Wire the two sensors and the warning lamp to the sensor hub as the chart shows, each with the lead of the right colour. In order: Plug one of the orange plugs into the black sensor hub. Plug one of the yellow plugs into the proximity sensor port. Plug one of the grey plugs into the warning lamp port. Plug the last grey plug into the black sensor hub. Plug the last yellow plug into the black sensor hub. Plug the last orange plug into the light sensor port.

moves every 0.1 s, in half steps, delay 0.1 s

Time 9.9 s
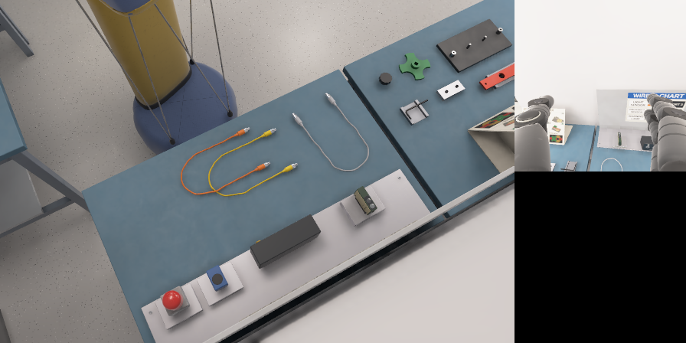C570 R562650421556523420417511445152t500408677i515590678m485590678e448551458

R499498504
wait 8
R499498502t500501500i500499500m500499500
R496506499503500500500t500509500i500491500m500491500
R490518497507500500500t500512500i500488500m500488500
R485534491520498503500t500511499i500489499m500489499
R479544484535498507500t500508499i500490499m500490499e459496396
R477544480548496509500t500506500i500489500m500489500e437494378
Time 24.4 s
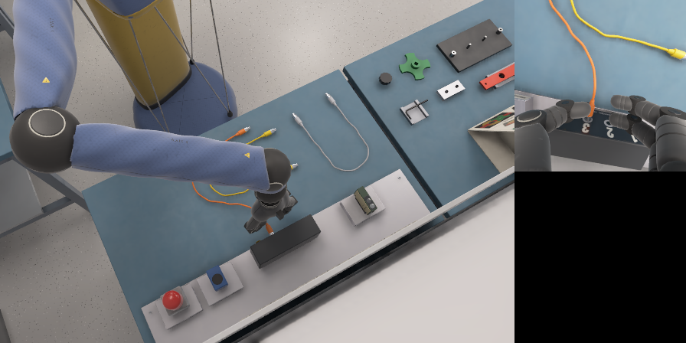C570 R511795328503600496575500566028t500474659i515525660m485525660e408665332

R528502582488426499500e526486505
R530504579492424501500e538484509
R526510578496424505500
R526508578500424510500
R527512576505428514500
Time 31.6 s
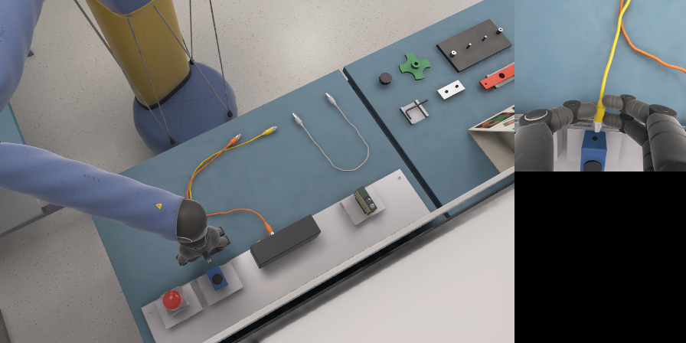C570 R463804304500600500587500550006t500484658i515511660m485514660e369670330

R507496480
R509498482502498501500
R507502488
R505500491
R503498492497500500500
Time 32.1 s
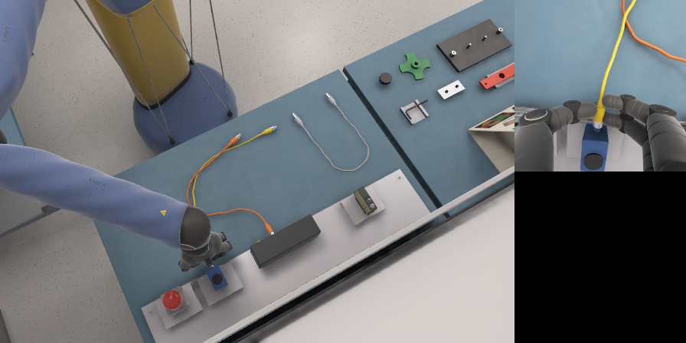C570 R465805299500600501586500551006t500484658i515511660m485514660e372671330

R506496492
R507496488
R509496485
R511496483
hold
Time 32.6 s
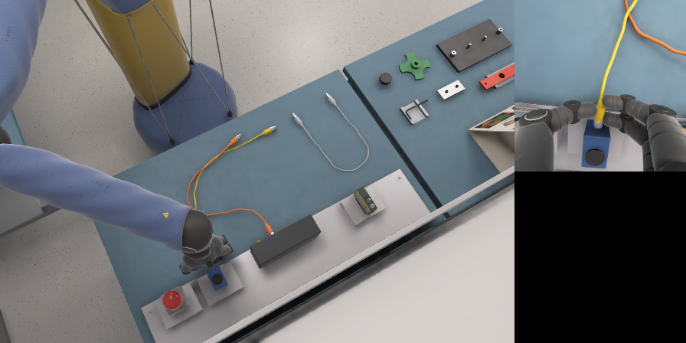C570 R466805297500600500586500551006t500484658i515512660m485514660e374671330

hold
R503496500
R501498506
R500498507
Re506496499
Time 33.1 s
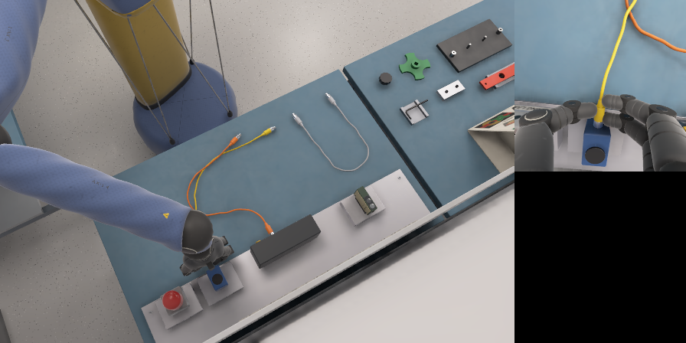C570 R466805297500600500586500551006t500484658i515511660m485514660e374671329

hold
hold
hold
hold
R500496503
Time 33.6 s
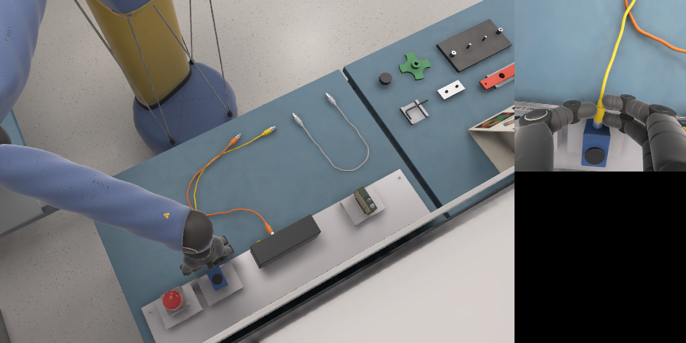C570 R466805297500600500586500551006t500484658i515511660m485514660e374670329

R502498501t500510494i500493495m500491495
Rt500499499i500504498m500502498
Rt500491502i500512500m500510500
Rt500490502i500513500m500511500
Rt500490502i500509501
Rt500497500m500503501
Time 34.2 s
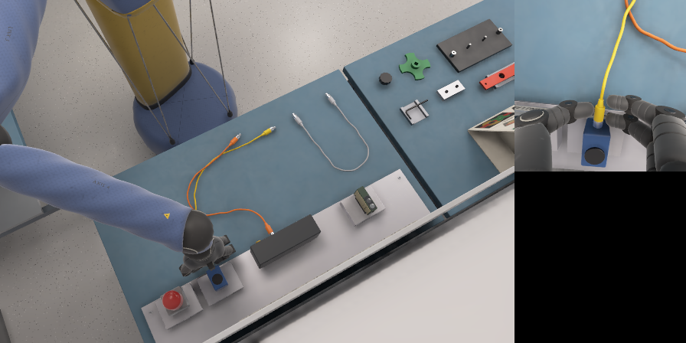C570 R466805297500600500586500551022t500477659i515521659m485522660e374670329

Rt500500499
hold
hold
R498482506
R497466513500498500500
R505452529497490498500
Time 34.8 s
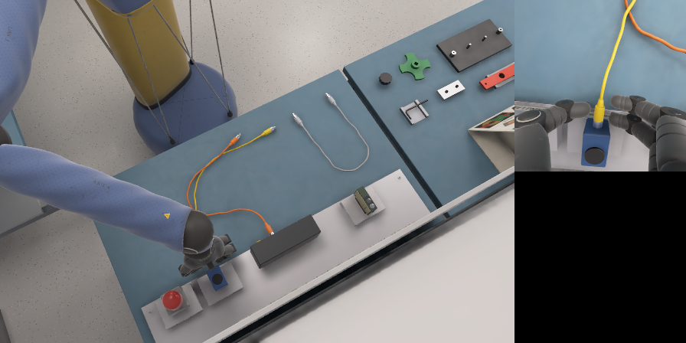C570 R466804297500600500586500551028t500474659i515525660m485525661e374670329

R519450547489482494500
R536462568473472489500
R552480583461462482500e475492503
R559494591455456480500
R559500591453454482500
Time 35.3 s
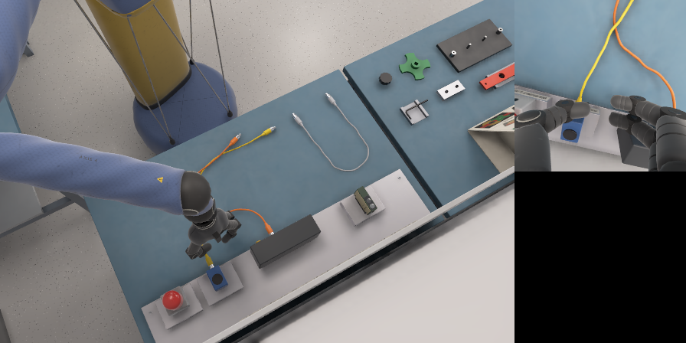C570 R473795310509598484574505567028t500474659i515525660m485525661e367665330

R562500590460450487500e515514497
R562500590468446496500e536506495
R564500590475442506500
R567502590482440514500
R567500587485440516500e574498499
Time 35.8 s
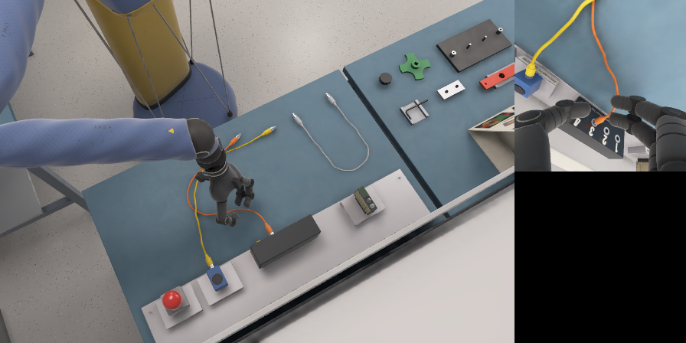C570 R490795333529588462536526589028t500474659i515525660m485525661e375666330

R565500586487440517500e579488503
R563498586484438518500e579488505
R564498584484436518500e580488508
R562498583482436517500e583492511
R562498583481438515500e580492514
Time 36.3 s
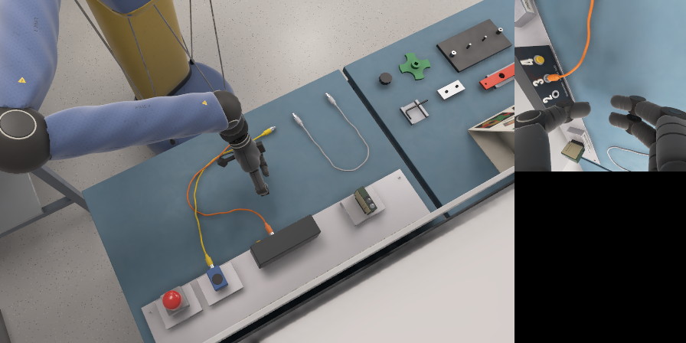C570 R508796355535588468478541589028t500474659i515525660m485525661e398663331

R561500585482438514500e581490517
R562500583482436514500
R562498583480436513500
R562498583480438513500e585490527
R564498584479440511500e587490531
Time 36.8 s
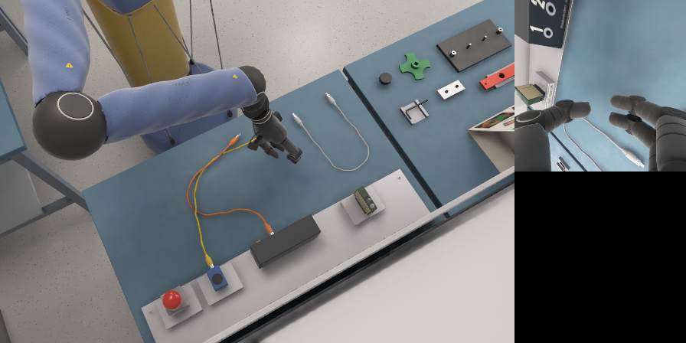C570 R524796376540588474429547552028t500474659i515525660m485525661e422660336

R565498586479440511500e584488535
R564500587480440510500e586492539
R566500588483442512500e585488543
R567500587490444523500e591482552
R569502584497446533500e601480565
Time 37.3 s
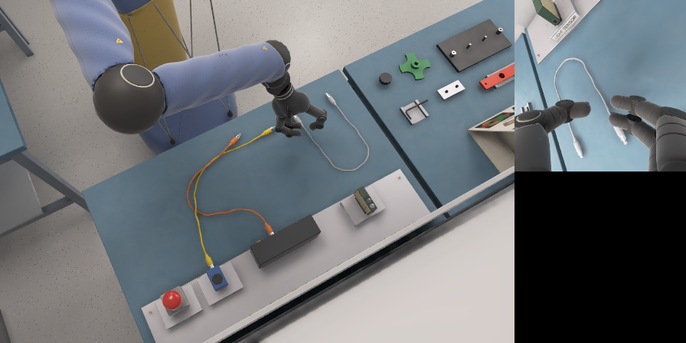C570 R542797399543588481410543498028t500474659i515525660m485525661e448656347

R569504581504450544500e610480580
R567508580508456549500e609514579
R564510577507462546500e603542579
R556516571508466539500e596542582
R545524560506474525500
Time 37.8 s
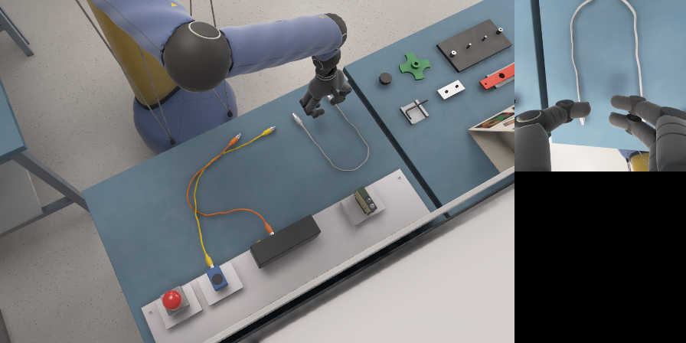C570 R559800420512599497410509457028t500474659i515525660m485525661e476655367

R533526546501484511500
R518528529500492503500
R509520512
R502510504
hold
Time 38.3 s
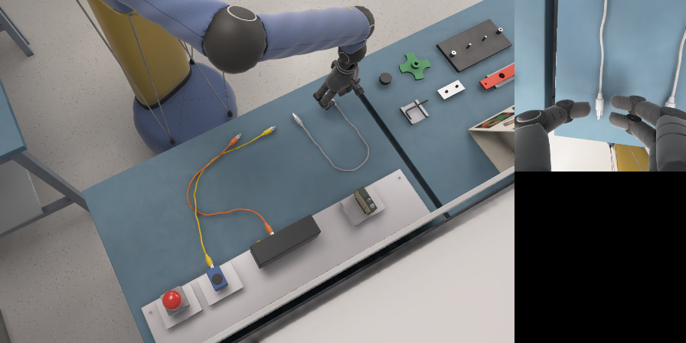C570 R566806430500600500416500445028t500474659i515525660m485525661e489662379

R500498503
hold
hold
R499506504
R499514504
R499522504499498502500
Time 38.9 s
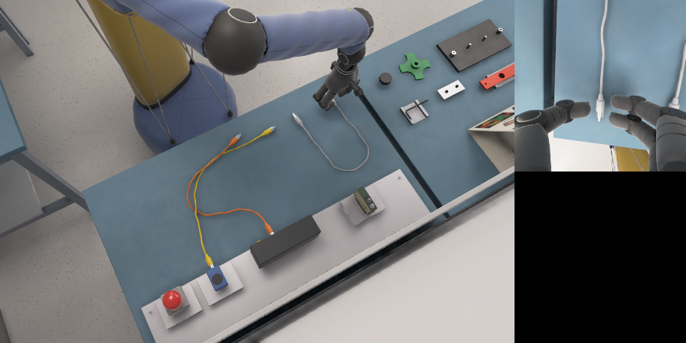C570 R566808430500600500416500445028t500474659i515525660m485525661e489663379

R499526504
R498526506
R498520503t500505500i500496501m500495500
R499512502
R500506503t500505500i500495500m500494499
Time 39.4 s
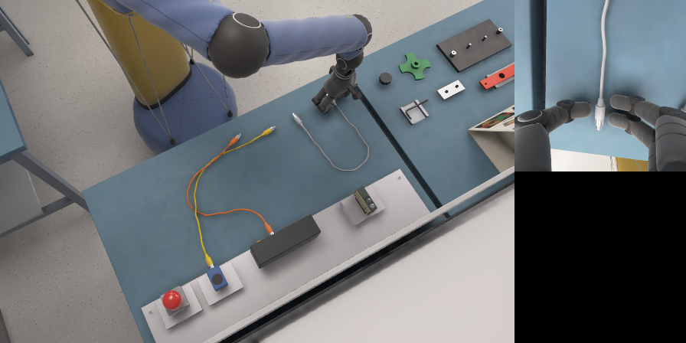C570 R566815431499600500417500444024t500477659i515523660m485522661e490667381

R500502503t500503500i500495500m500494500
Rt500503500i500495500m500495500
Ri500495500m500495500
Rt500503500i500495500m500495500
Rt500498500i500495500m500501500
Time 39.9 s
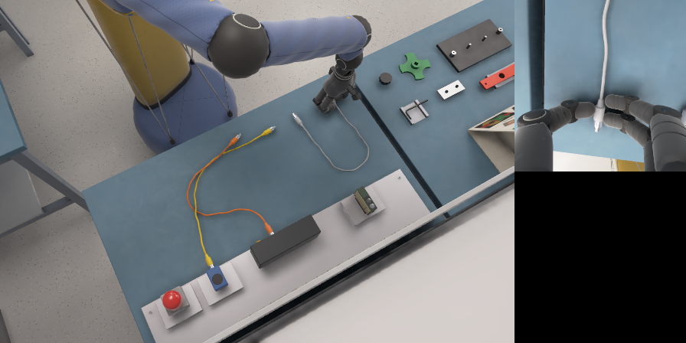C570 R566815431500600500417500444012t500481659i515516660m485515660e491668381

Ri500495500m500501500
Rt500503499i500499499m500497499
Rt500510495i500496497m500492496
Rt500516492i500492495m500488494
Rt500516491i500488493m500486493
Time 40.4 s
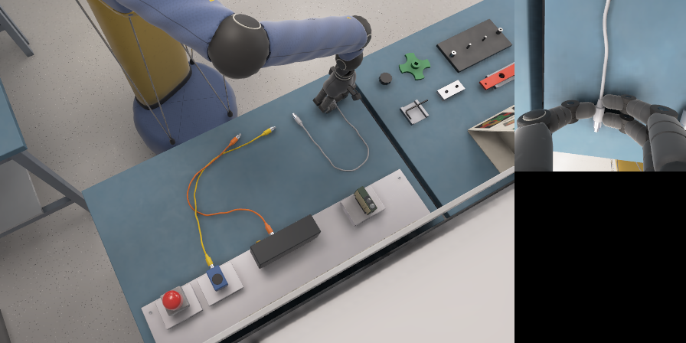C570 R566815431500600500417500444008t500483658i515512659m485514659e491668381

hold
R500496503t500515491
R500486503m500486493
R499472502i500487494
R497446498
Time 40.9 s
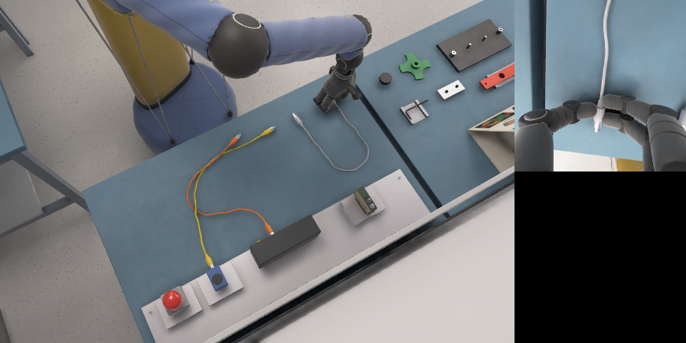C570 R566814431500600500417500444006t500484658i515512659m485513660e490668381

R490424490
R476404466e462428468
R460396441
R446402416
R436414403
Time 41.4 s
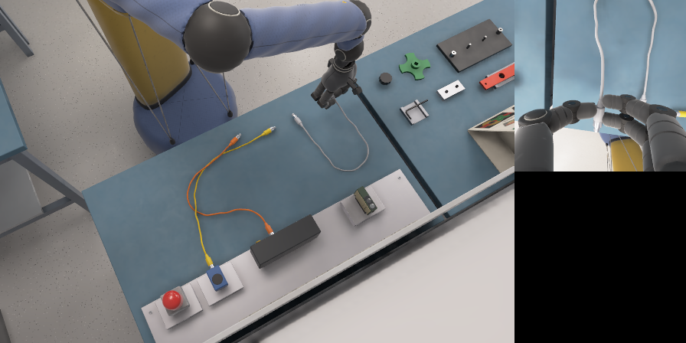C570 R560792421500600500417500445006t500484658i515511660m485513660e482652373

R430426394
R430436391500500500500e399448438
R429444395495508491500
R432448405489518479500
R437458418482526464500
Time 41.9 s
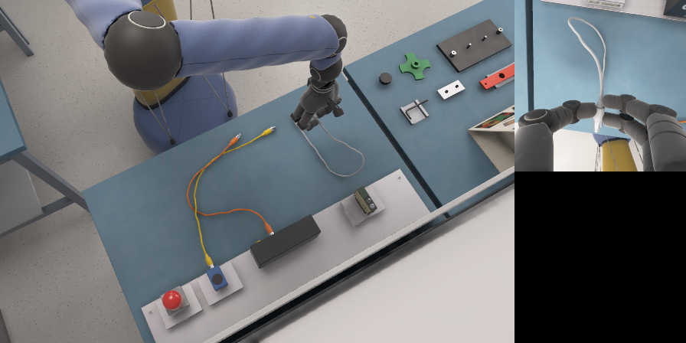C570 R542775393506600497415504448006t500484658i515512660m485513660e454636356

R441464429477528455500
R439468435478532453500e375504449
R438466432483536457500e381506458
R435466427493542470500e387506466
R430468424505546484500e394504474
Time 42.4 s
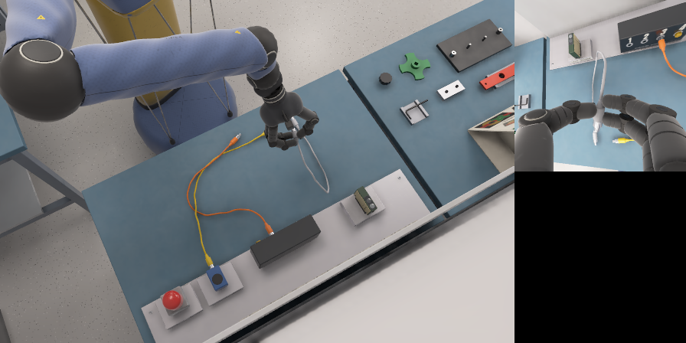C570 R527765372538589475409531471006t500484658i515511660m485513660e420634341

R429468422510548490500e397500479
R425470424512550491500e399502483
R424472429513552490500e400506486
R422474430513552490500e405510490
R423476433514554488500e405518492
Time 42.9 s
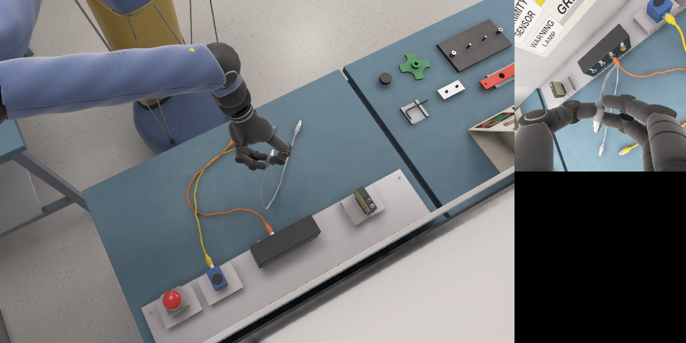C570 R507758351535588468411542517006t500484658i515512660m485513660e392634336

R423478436513554487500e397542489
R422482437511554486500e400550492
R419486438511554486500
R418486442511556486500
R416486445511556486500
